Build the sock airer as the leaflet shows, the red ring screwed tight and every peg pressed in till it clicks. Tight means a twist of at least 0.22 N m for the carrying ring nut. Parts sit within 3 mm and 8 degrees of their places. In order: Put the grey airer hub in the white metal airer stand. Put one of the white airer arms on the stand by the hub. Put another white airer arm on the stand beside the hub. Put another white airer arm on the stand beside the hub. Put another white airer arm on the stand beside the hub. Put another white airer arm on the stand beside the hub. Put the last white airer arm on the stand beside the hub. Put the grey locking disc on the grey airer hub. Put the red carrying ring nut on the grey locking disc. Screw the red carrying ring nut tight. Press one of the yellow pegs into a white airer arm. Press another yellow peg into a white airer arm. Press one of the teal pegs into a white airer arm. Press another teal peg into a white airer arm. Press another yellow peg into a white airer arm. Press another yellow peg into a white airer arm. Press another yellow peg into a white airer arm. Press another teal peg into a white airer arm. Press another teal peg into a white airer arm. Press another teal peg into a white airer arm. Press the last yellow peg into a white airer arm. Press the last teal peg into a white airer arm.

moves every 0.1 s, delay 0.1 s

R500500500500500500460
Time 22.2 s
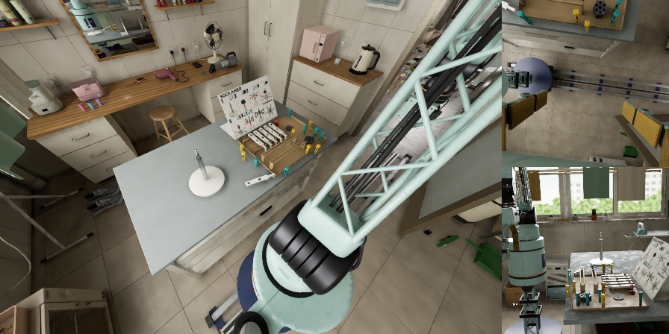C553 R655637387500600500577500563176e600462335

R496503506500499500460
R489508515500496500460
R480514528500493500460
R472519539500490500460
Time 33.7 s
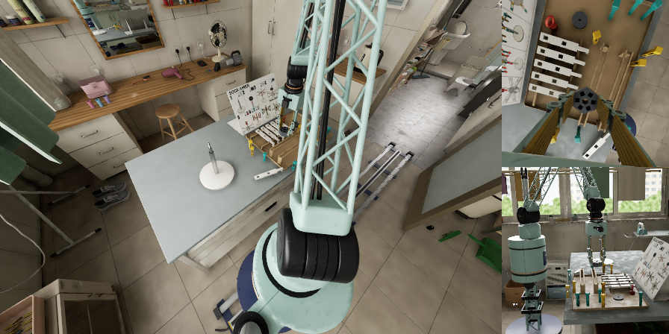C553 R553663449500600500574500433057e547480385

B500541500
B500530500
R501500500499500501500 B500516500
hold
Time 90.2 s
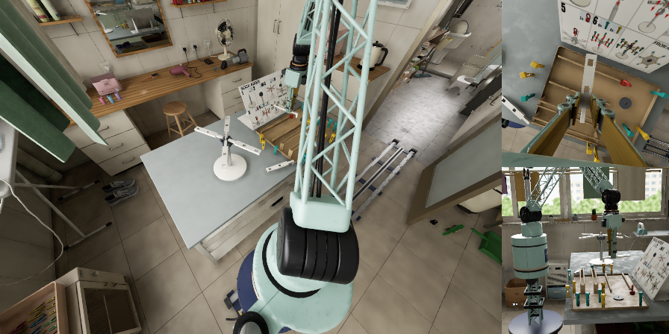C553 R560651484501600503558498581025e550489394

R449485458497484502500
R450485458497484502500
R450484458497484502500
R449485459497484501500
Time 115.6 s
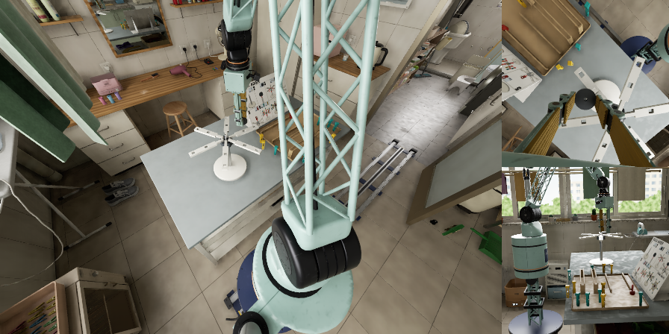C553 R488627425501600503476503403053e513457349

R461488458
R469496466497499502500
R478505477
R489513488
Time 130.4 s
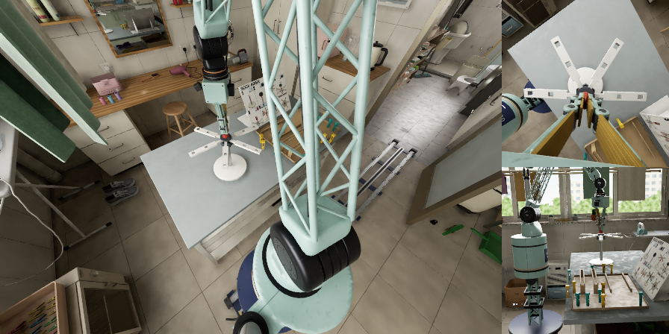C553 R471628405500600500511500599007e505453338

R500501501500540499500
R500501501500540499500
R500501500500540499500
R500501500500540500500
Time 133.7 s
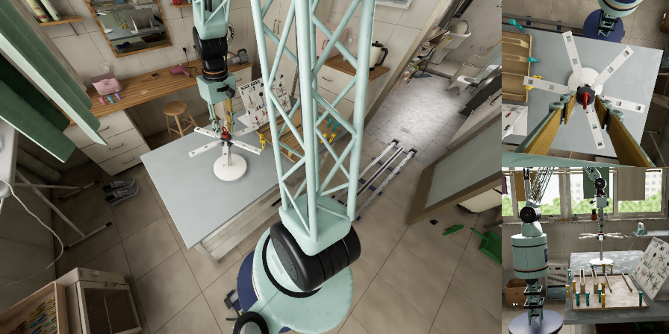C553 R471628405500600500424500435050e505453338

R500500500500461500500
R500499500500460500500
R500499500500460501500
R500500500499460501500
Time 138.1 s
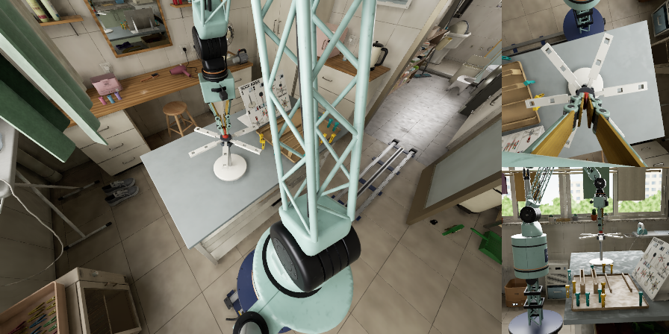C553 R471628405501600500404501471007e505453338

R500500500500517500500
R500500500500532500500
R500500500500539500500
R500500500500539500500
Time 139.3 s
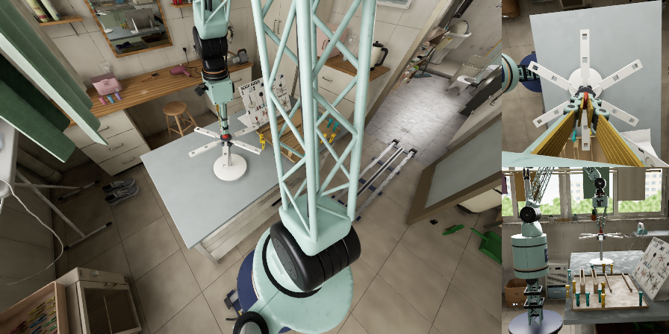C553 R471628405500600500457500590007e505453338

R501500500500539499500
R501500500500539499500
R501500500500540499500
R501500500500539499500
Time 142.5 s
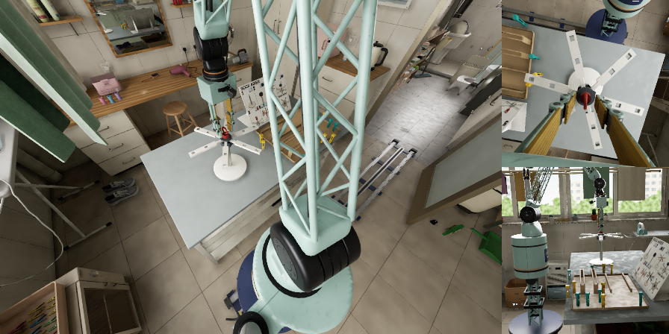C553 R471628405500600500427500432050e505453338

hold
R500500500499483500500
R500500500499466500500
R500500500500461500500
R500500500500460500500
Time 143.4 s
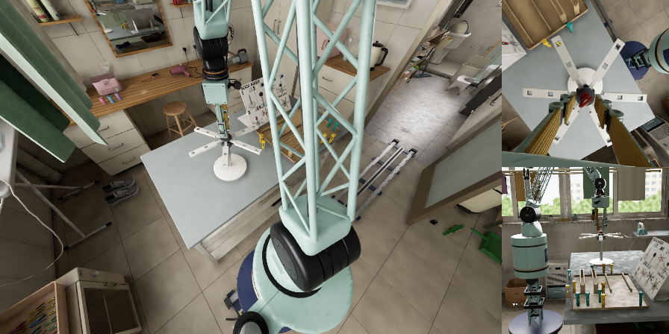C553 R471628405500600500506500400050e505453338

R499500500500461500500
R500500500500461500500
R500500500500460500500
R500500500500461500500
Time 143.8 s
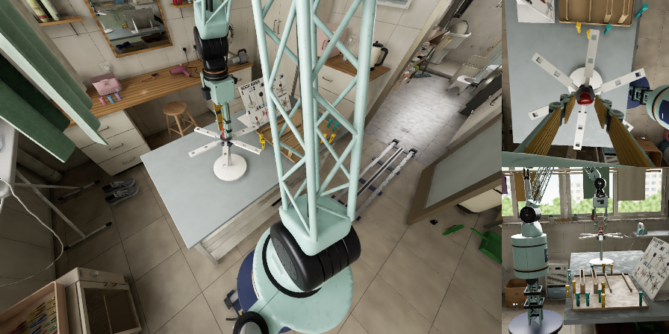C553 R471628405500600500556500417050e505453338

R500500500500461500500
R500500500500461500500
R500500500499461500500
R500500500499461500500
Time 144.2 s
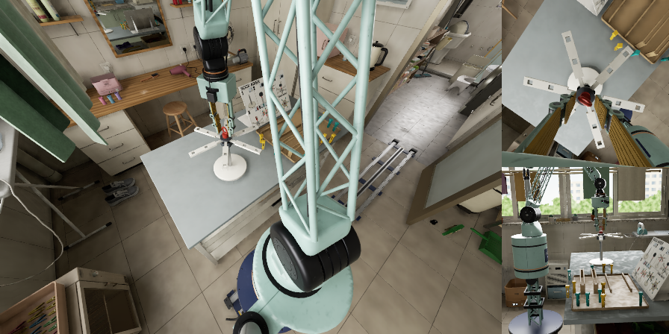C553 R471628405500600500596500473050e505453338

R500500501500460500500
R500500500500460500500
R500500500500461500500
R500500500500461500500
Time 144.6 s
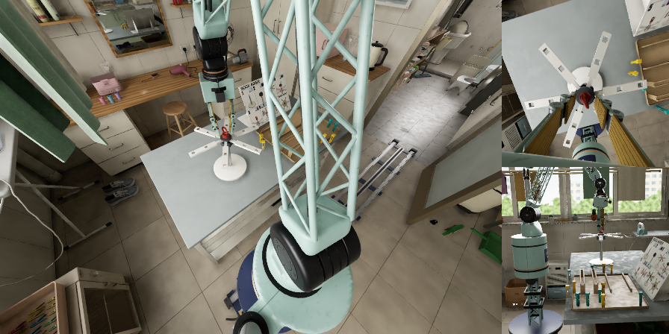C553 R471628405501600499596500527050e505453338

R500500500500461500500
R500500500500461501500
R500500500500461500500
R500500500500461500500
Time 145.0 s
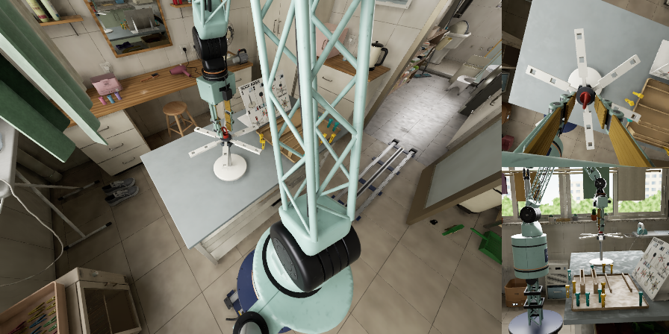C553 R471628405501600499557500582050e505453338

R499500500500461500500
R500500500500461500500
R500500500500461500500
R500500500500461500500
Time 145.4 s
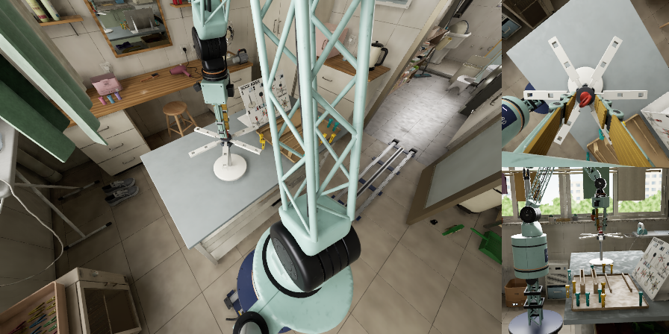C553 R471628405501600500499500600050e504453338

R500500500499460500500
R500500500499460500500
R501500500500461500500
R501500500500461501500
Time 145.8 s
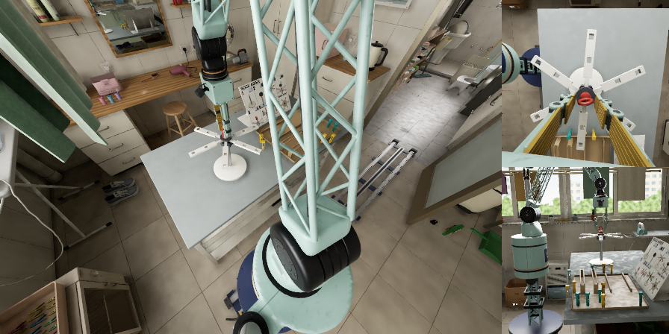C553 R471628405501600500448501585050e504453338

R500500500500461501500
R500500500500461500500
R500500499500461500500
R500500500500461500500
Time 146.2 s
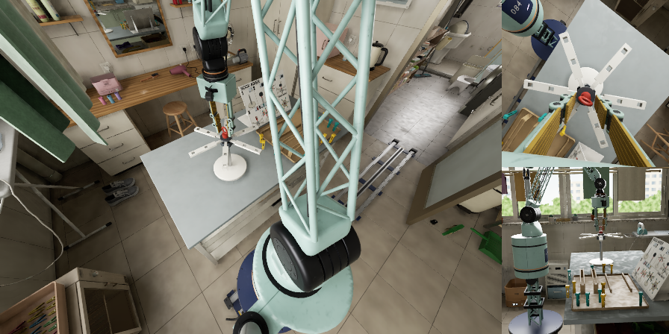C553 R471628405501600500405501532050e505453338

R500500501500461500500
R500500500500466500460
R500500499500481500460
R500500500500495500460
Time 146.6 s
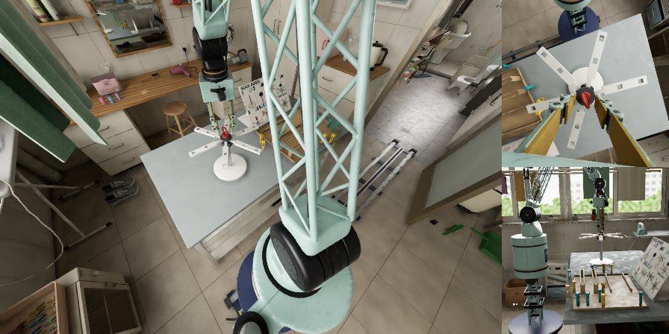C553 R471628405500600500403501475050e505453338

hold
R500500500500500500460
hold
hold
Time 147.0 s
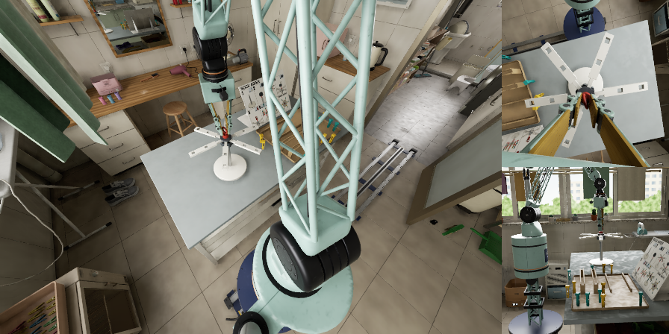C553 R471628405500600500405501470021e505453338

hold
R500499500500505500500
R500499500500521500500
R500499500500534500500
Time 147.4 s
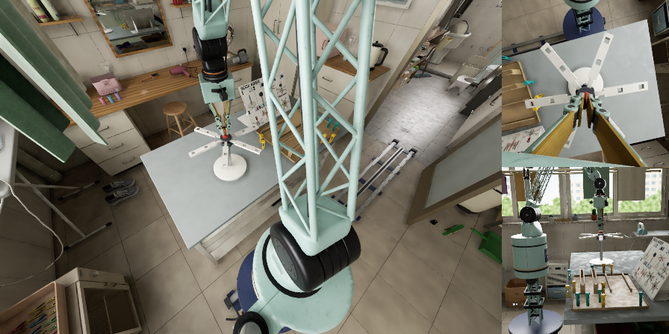C553 R471628405501600500404501473007e505453338

R500499500500539500500
R500499500500539500500
R500499500500539500500
R500499500500540500500
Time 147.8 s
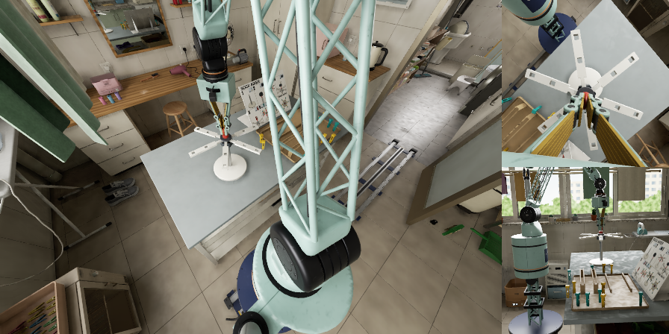C553 R471628405501600500402500522007e505453338

R500499500500540500500
R500499500500539499500
R500499500500539499500
R500499500500539499500
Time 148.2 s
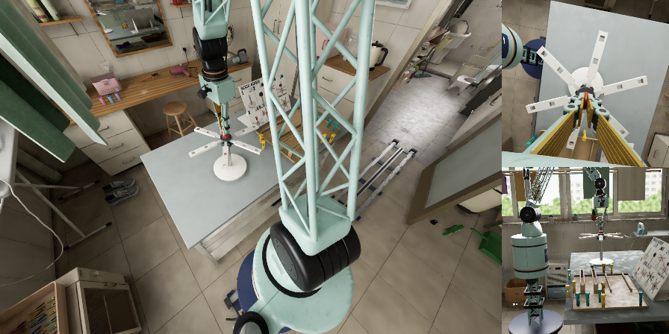C553 R471628405501600500439501579007e504453338

R500499500500540499500
R500499500500540499500
R500499500500539499500
R500499500500539499500
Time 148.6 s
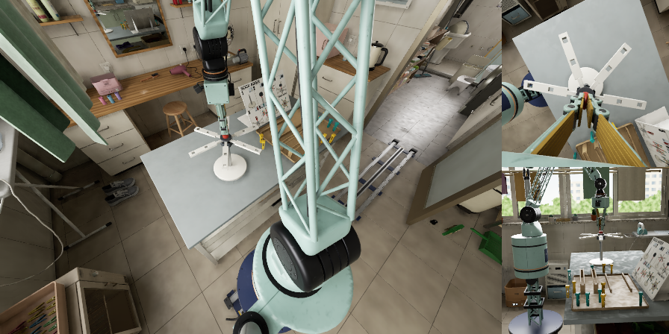C553 R471629405500600499497501600007e505453338

R500499500500539499500
R500499500500539499500
R500499500500539499500
R500499500500540499500
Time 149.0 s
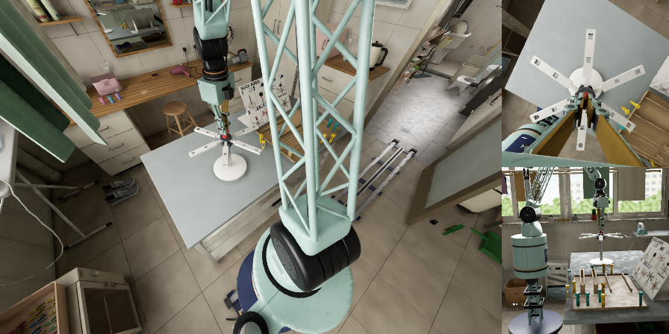C553 R471629405500600500555500584007e505453338

R500500500499540499500
R500500500499539499500
R500500500500539499500
R500500500499539500500
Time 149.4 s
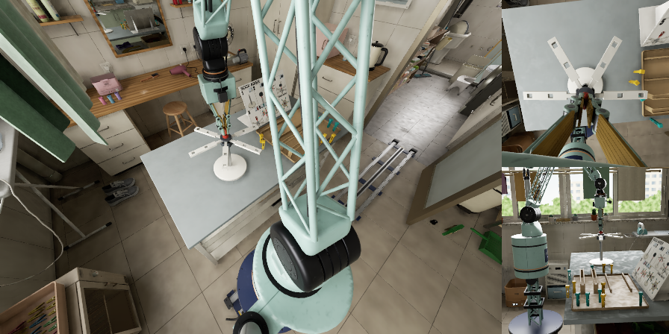C553 R471629405500600500590500543007e504453338

R500500500499539500500
R500500500500540500500
R500500500500540500500
R500500500500539500500
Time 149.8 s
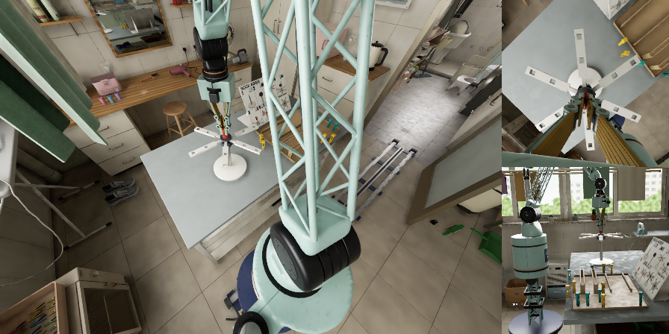C553 R471629405500600499597500476007e505453338

R500500500500539500500
R500500500500539500500
R500500500500539500500
R500500500500539500500
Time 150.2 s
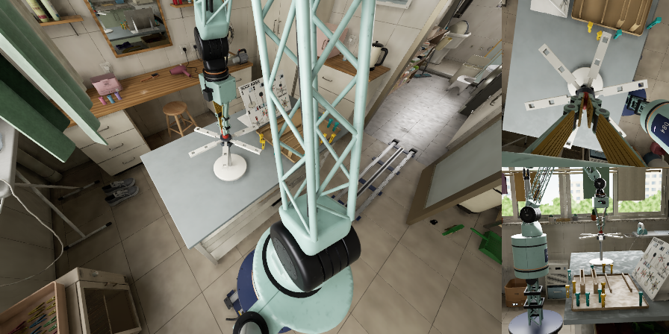C553 R471629405500600500565500424007e505453338

R500500500500540500500
R500500500500540500500
R500500500500539499500
R500500500500539499500
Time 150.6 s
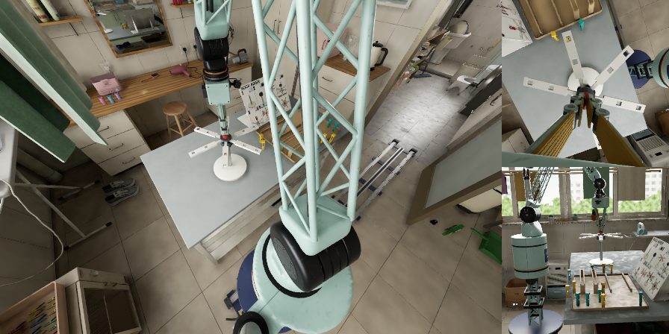C553 R471629405499600500509500400007e505453338

R500500500500539500500
R500500500500539499500
R500500500500540499500
R500500500500532500540
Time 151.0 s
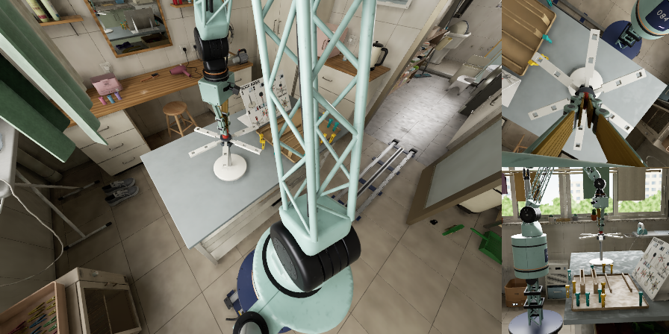C553 R471629405500600500457500410007e505453338

R500500500499515500540
R500500500500504500540
R500500500500500500535
hold
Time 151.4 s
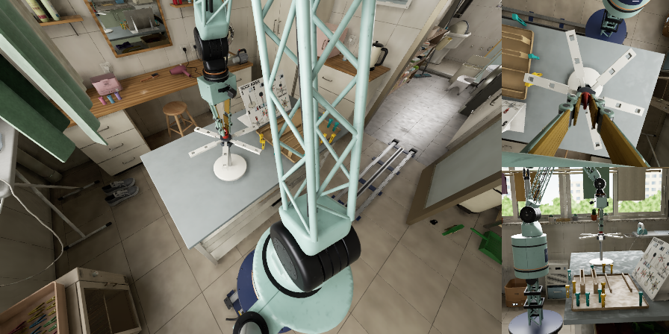C553 R471629405500600500427500432022e505453338

hold
hold
hold
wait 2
R500500500500483500500
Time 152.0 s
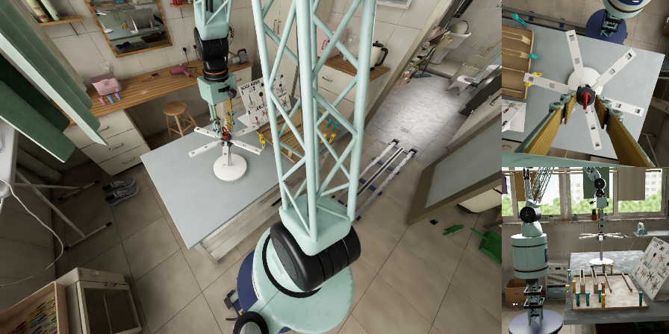C553 R471629405500600500427500432050e505453338

R500500500500466500500
R500500500500461500500
R500500500500461500500
R500500500500461500500
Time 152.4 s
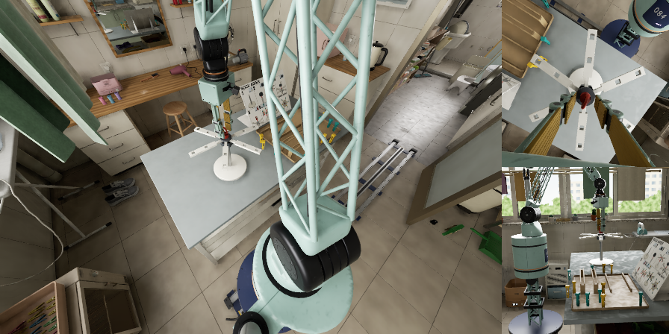C553 R471629405500600500461500408050e505453338

R500500500500461500500
R500500500500461500500
R500500500500461500500
R500500500500461500500
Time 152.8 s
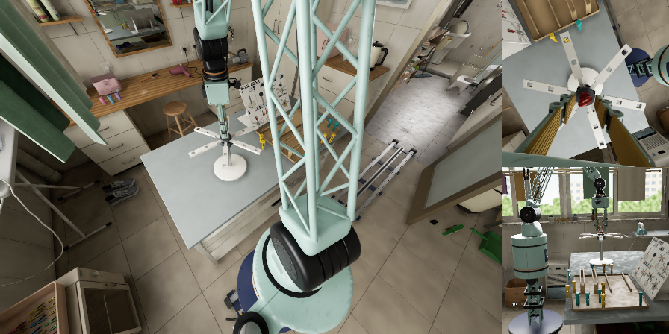C553 R471629405500600500521500402050e505453338

R500500500499461500500
R500500500499461500500
R500500501500461500500
R500500500500462500500
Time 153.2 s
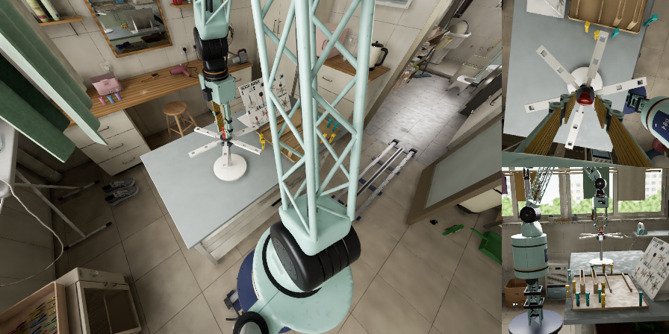C553 R471629405500600499573499432050e505453338

R499500500500462500500
R499500500500461501500
R500500500500461501500
R501500500500461500500
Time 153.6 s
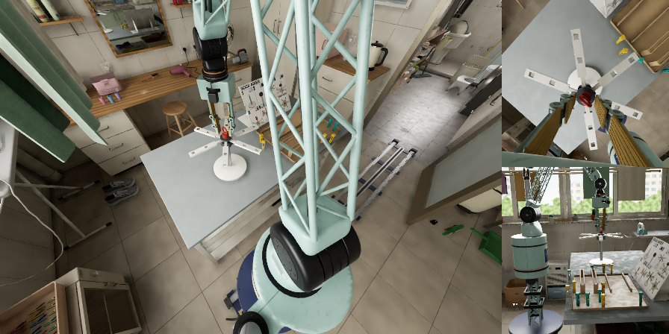C553 R471629405500600499599500486050e505453339

R500500500500461500500
R500500500500461500500
R500500500500461500500
R500500500500462500500
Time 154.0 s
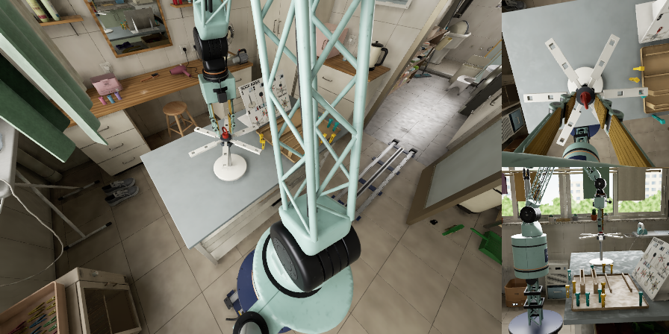C553 R471629405500600499589500546050e504453338

R500500500500462500500
R500500500500461500500
R500500500500461500500
R500500500500461500500
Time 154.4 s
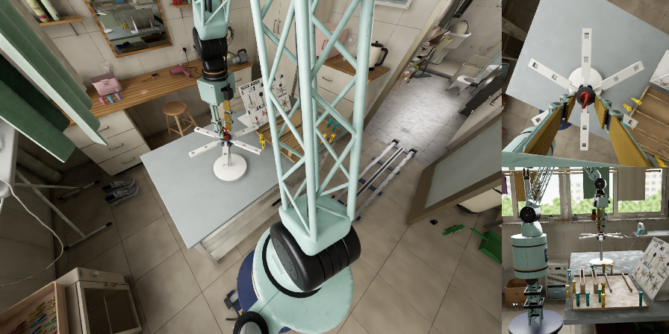C553 R471629405501600500547500588050e504453338

R500500500500461500500
R500500500500461500500
R500500500500461500500
R500500500500462500500
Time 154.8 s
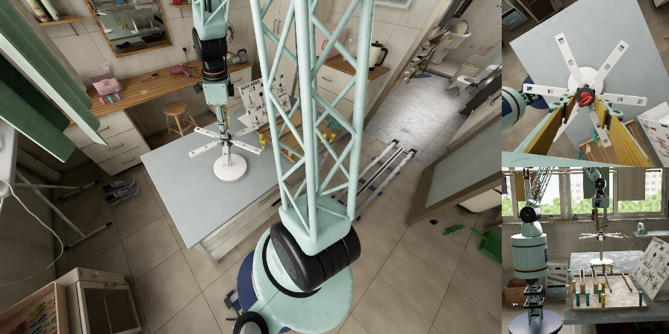C553 R471629405501600500495500600050e504453338

R500500500500461500500
R501500500500461500500
R501500500500461500500
R500500500500462500500
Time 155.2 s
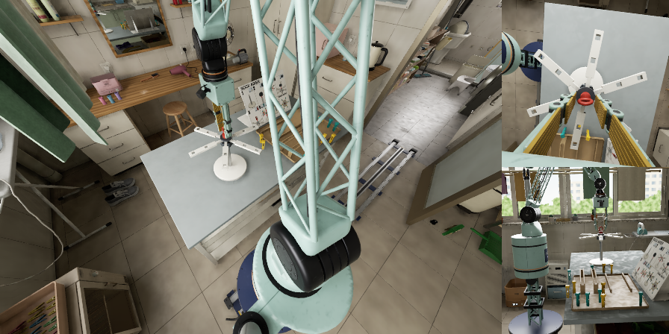C553 R471629405501600500433500574050e504453338

R500500500499461500500
R500500500499461500500
R500500500500462500500
R500499499500462500500
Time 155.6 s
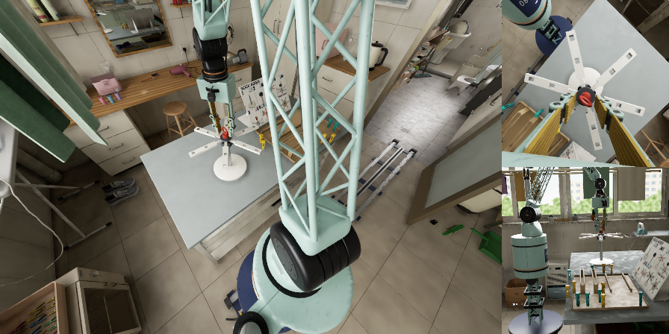C553 R471629405501600500402501522050e504453338

R500500500500466500460
R500500501500481501460
R500500500500495501460
R500500499500500500500
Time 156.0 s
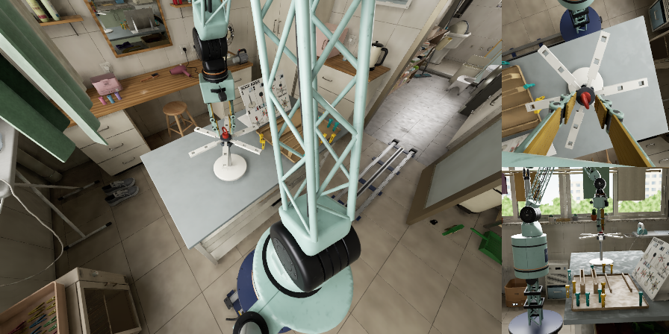C553 R471629405501600500403501477050e505453338

hold
R500500500
R500500500500500500460
R500500500500500500469
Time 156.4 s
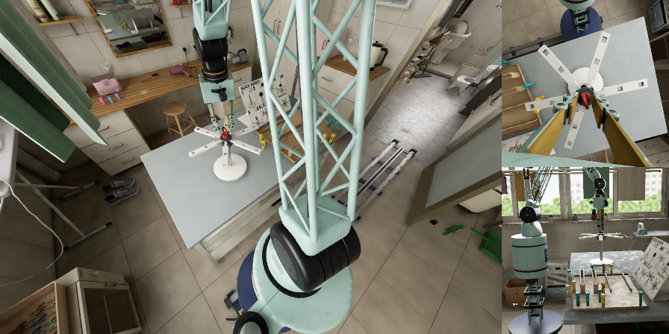C553 R471629405500600500403500476038e505453338

hold
hold
R500500500500505500500
R500500500500521500500
